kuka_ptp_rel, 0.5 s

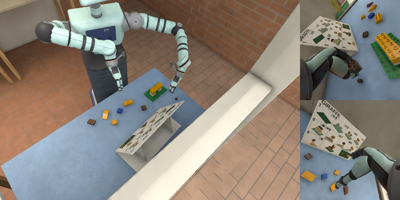R joints 132 41 -104 110 -121 76 -101, 484 3 286, 0 0 -100, 100 0 0, 81, tips 13 -10 103, 18 89 104, 3 89 105. L joints 36 78 -34 95 114 -59 -17, 510 361 106, 1 0 -100, -69 73 0, 26, tips 13 -18 105, 18 -57 105, 3 -57 106. Torso joints 221. Camera 1169 -124 1156, -50 24 -83, 36 93 6

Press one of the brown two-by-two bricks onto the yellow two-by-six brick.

R: PTP_REL {A1 0.02, A2 -0.04, A3 0.02, A4 -0.09, A5 0.05, A6 0.02, A7 -0.08}
L: PTP_REL {A1 0.25, A2 0.12, A3 -1.61, A4 15.25, A5 -3.03, A6 -1.18, A7 2.99}
L: GRIP(11.5)
